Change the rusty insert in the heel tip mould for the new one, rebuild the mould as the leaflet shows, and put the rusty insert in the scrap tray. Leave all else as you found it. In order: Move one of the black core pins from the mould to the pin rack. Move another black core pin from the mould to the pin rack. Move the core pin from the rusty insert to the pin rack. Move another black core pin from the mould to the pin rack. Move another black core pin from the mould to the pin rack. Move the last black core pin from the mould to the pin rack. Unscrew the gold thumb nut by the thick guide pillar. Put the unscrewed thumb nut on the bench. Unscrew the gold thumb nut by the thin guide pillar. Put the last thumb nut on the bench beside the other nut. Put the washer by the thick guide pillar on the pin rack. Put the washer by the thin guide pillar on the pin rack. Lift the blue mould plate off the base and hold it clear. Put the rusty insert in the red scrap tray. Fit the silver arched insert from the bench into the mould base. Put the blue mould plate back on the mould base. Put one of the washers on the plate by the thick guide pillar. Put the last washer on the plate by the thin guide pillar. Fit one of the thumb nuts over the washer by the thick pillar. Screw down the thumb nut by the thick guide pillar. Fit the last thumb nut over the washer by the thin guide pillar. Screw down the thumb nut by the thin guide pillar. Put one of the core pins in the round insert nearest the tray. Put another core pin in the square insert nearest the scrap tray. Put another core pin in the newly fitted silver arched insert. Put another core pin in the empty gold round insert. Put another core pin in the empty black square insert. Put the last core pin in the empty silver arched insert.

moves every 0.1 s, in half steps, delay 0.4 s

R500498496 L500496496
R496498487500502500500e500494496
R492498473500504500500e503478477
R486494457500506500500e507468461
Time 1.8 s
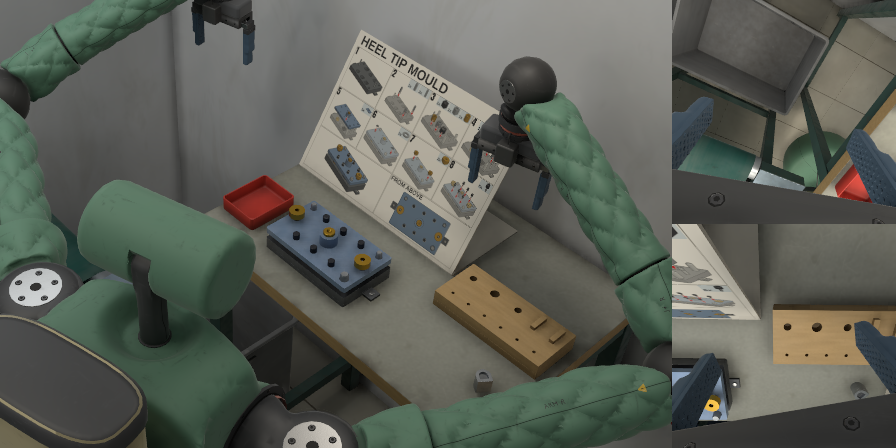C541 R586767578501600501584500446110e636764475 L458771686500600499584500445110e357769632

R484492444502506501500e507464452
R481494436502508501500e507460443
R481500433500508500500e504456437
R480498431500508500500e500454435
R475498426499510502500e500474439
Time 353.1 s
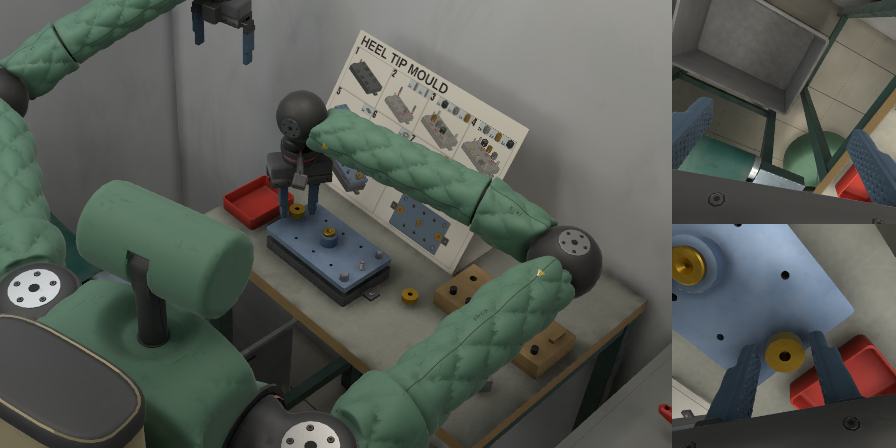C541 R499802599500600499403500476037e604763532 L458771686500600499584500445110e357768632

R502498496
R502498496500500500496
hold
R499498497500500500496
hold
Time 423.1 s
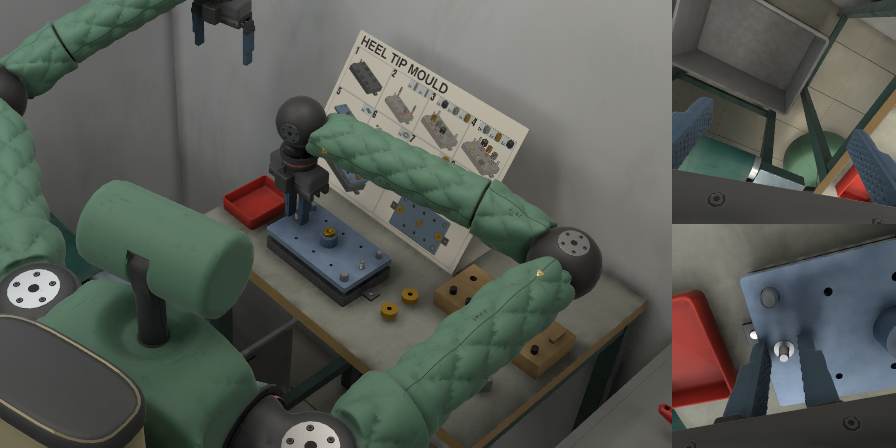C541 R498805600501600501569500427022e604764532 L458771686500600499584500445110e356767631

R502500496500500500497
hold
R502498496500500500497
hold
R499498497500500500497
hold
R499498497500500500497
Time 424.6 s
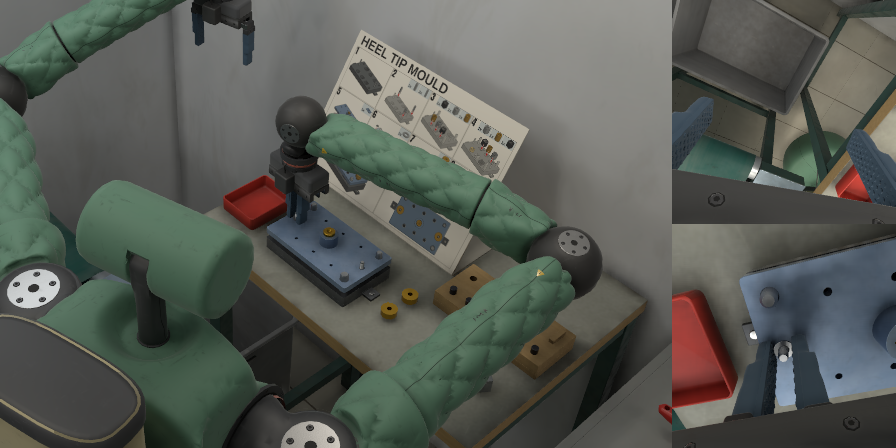C541 R498805599501600501569500427014e604764532 L458771686500600499584500445110e356767631

R499496497
hold
R501494498502500501497
R501494498502500501497
R502494496500500500497
R499494497500500500497
R499492497500500500497
R500490496500500500497
R502490496500500500497
R501492498
R501492498
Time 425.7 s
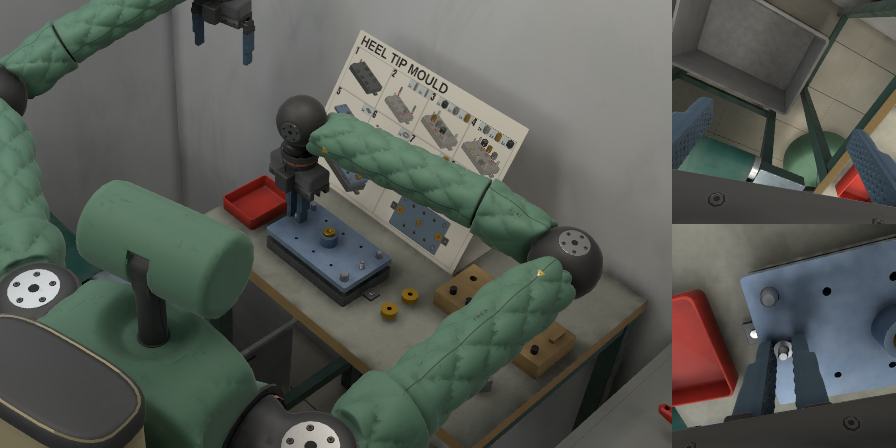C541 R498804600500600501569501427014e604763532 L458771686500600499584500445110e356767631

R499492497
R499492497
R500492496
R502490496500500500497
R501490498500500500497
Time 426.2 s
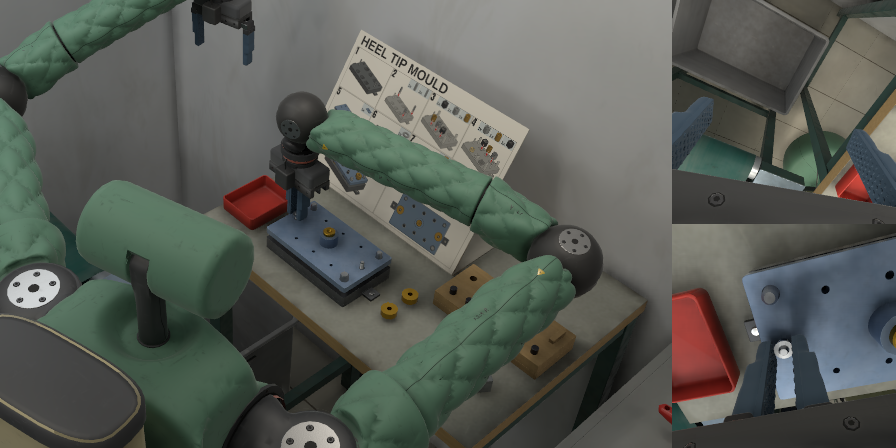C541 R499802600500600501569500427014e604762532 L458771686500600499584500445110e356767631

R499490497
hold
hold
R501496498500500500497
R501496498500500500497
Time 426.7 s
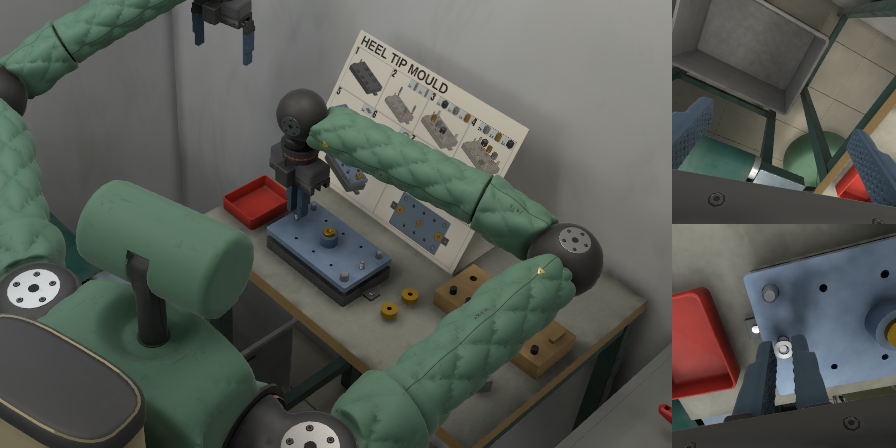C541 R498801599500600501569500427014e604762532 L458771686500600499584500445110e356767631

R501496498500500500497
R500498496502500501497
R500498496502500501497
R501496498500500500497
R501496498
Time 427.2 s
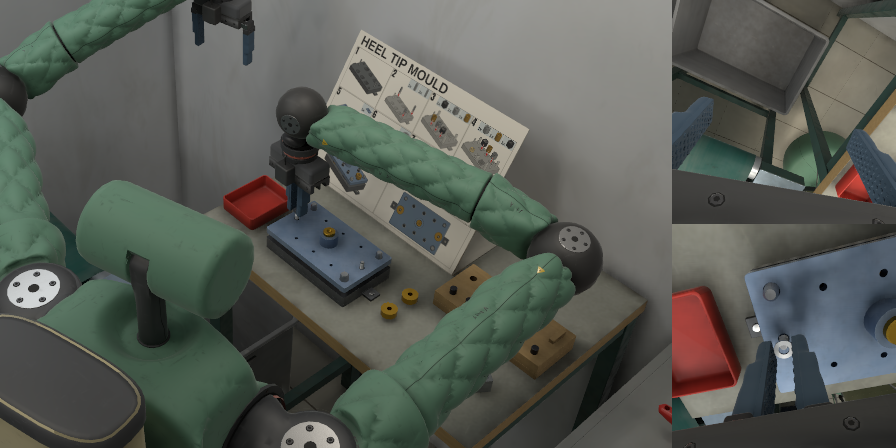C541 R498800600501600500569500427014e604761532 L458771686500600499584500445110e356767631

hold
R499494497
R499490497
R502482496
R507474495
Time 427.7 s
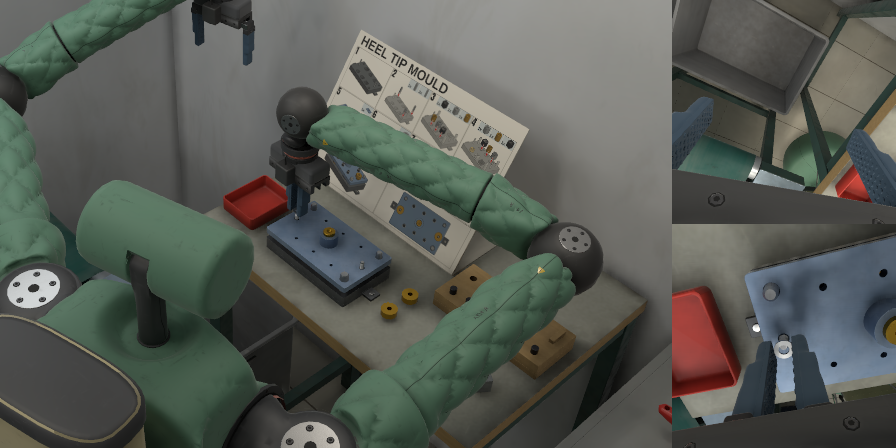C541 R498800599500600501569500427014e604761532 L458771686500600499584500445110e356767631

R517472489
R532476478
R549484467
R564492459
R571496456
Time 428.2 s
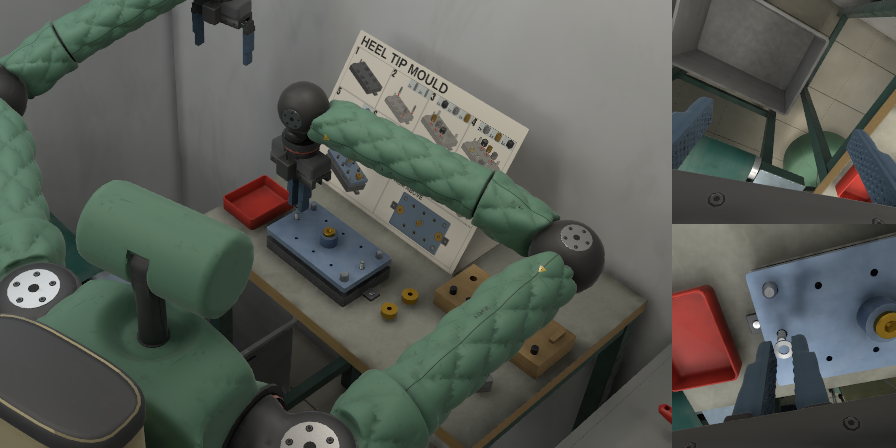C541 R500796599500600501569500427014e605759531 L458771686500600499584500445110e356767631

R572498457e548510439
R572498457
R571498454
R571498454
R576496454
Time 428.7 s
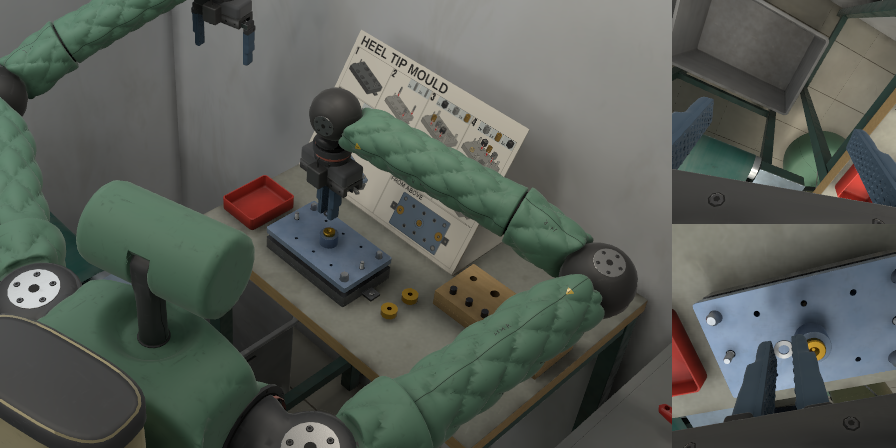C541 R514794590500600501569501427014e614760520 L458771686500600499584500445110e356767631

R579496453
R578496450e537510420
R579496453
R579498456
R578500459
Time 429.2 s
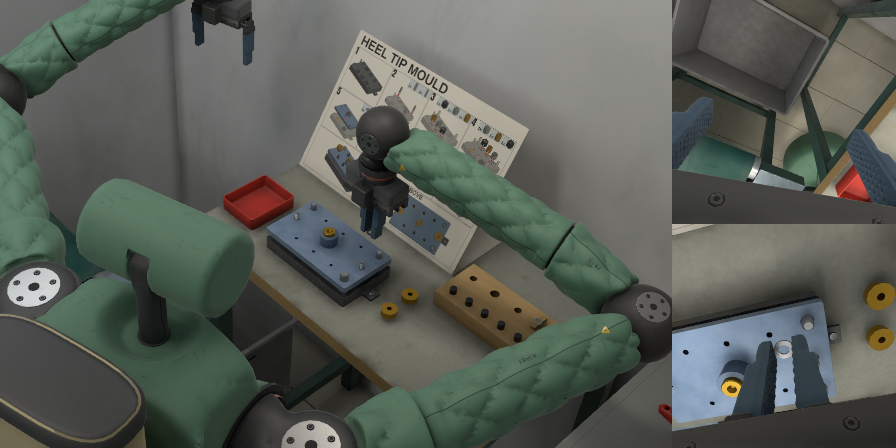C541 R536794577500600501569501427014e629763496 L458771686500600499584500445110e356766631

R574502457500502500497
R575502456501502498497e521512421
R577498452501500498497
R575496451
R572496452
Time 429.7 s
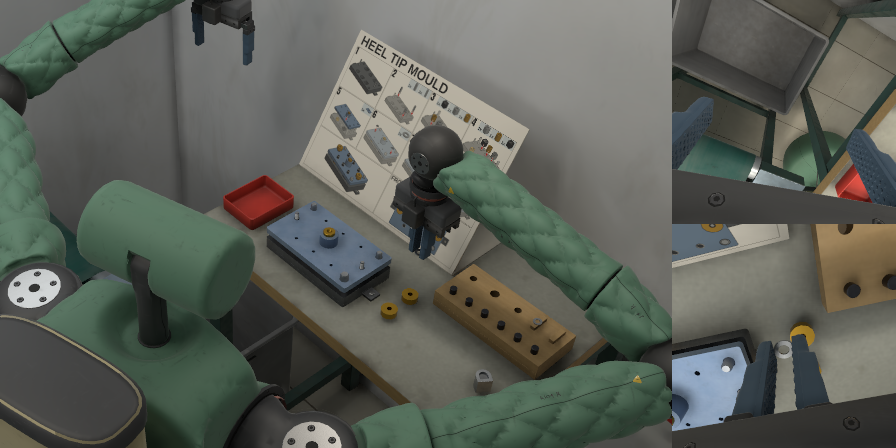C541 R556794566500600501568501427014e637766473 L458771686500600499584500445110e356767631

R573494455
R574494457e506506429
R576498454
R573500450
R574498449
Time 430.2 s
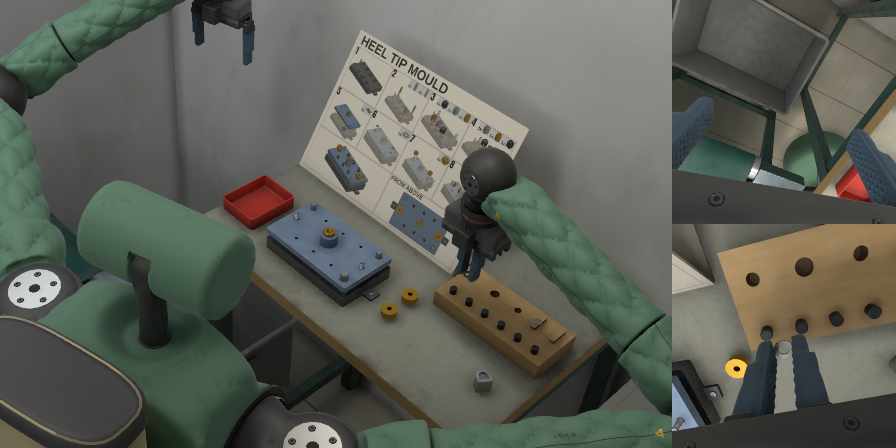C541 R574794555501600502569501427014e641768454 L458771685500600499584500445110e356767631

R573494455
R570496460
R570502460e495504445
R558516467 Le512504504
R538530475e494510468
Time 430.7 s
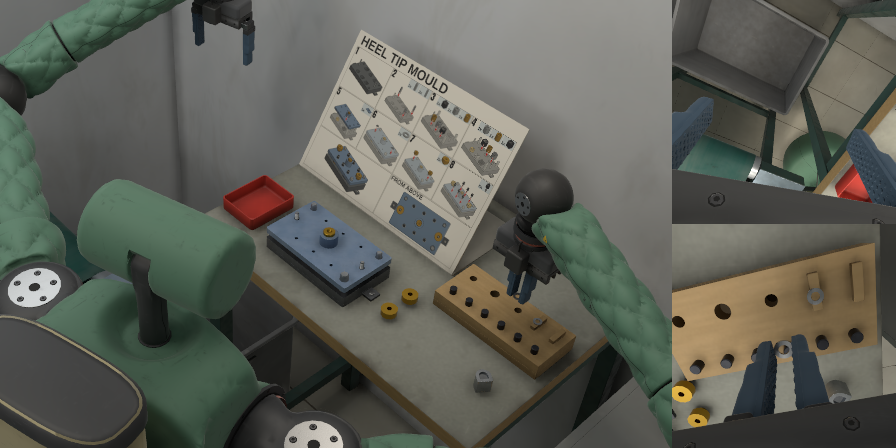C541 R596794541500600502569501427014e641771428 L458771685500600499584500445110e356766631

R521540486
R509530496
R501530498
R499518497
R499508497
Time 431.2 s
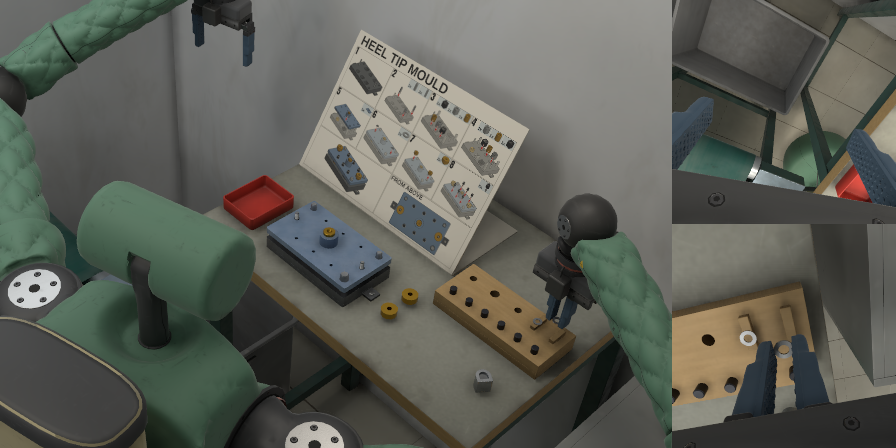C541 R609799534501600501569501427014e639773414 L459771685500600499584500445110e356767631

hold
hold
hold
hold
R497498501
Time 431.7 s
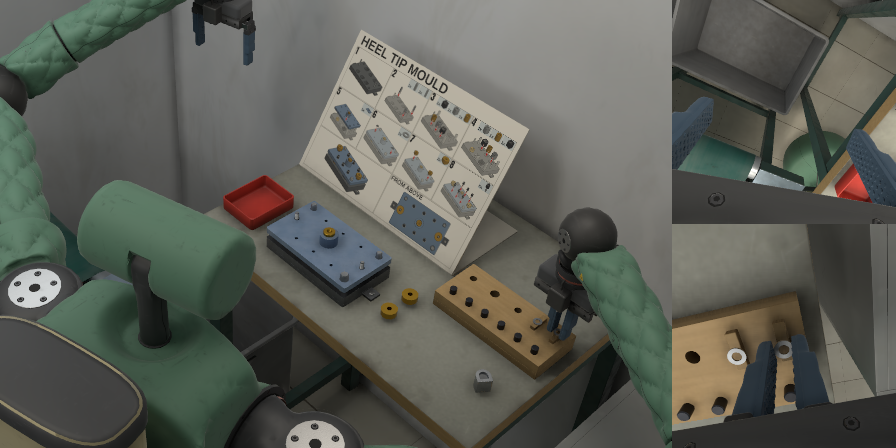C541 R610805534501600501568501427014e639775413 L459771685500600499584500445110e356767631

R496498500
R496496500500500500497
R498496499
hold
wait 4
R499498497
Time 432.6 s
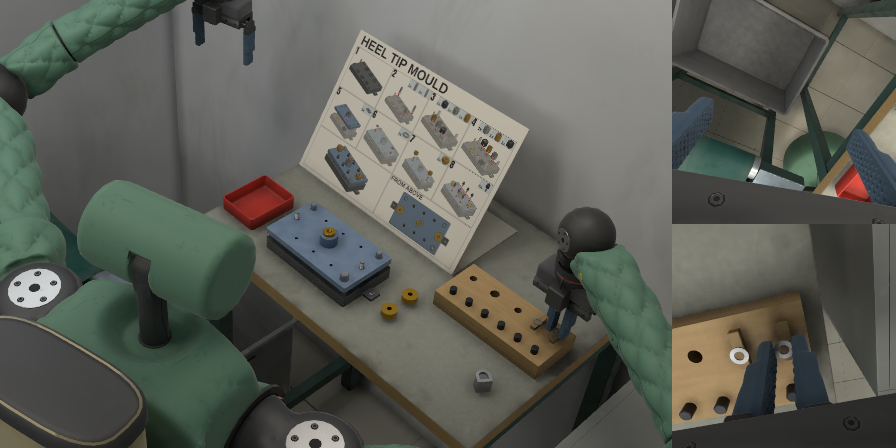C541 R609805534501600501568501427014e639775414 L459771685500600499584500445110e356767631

R500500496
hold
R499500497
R500500500
R500502500
R498500499
hold
R498498499
